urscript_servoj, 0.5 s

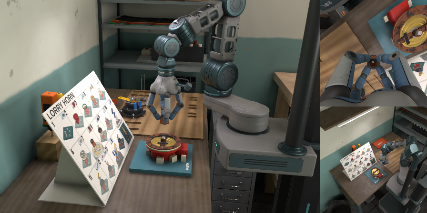R joints 46 -81 -11 137 0 53 20, 370 15 105, 0 0 -100, 97 25 0, 29, tips 0 -24 157, 24 0 157, 0 24 157, -24 0 157. Torso joints 583. Base. Camera 260 1147 582, 11 -93 -36, -99 -12 2
servoj([0.8112, -1.4174, -0.1856, 2.3954, -0.0016, 0.9281, 0.3502])
rq_move(209)
set_thumb([0.000, -0.024, 0.157])
set_index([0.024, 0.000, 0.157])
set_middle([0.000, 0.024, 0.157])
set_ring([-0.024, 0.000, 0.157])
set_torso([0.583])
set_base([0.000, 0.000, 0.0000])

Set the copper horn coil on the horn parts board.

servoj([1.1369, -1.4438, -0.0233, 2.3731, 0.0018, 0.7871, 0.0496])
rq_move(232)
set_thumb([0.000, -0.018, 0.154])
set_index([0.012, 0.000, 0.153])
set_middle([0.000, 0.015, 0.153])
set_ring([-0.012, 0.000, 0.152])
set_base([0.000, 0.000, 0.0004])
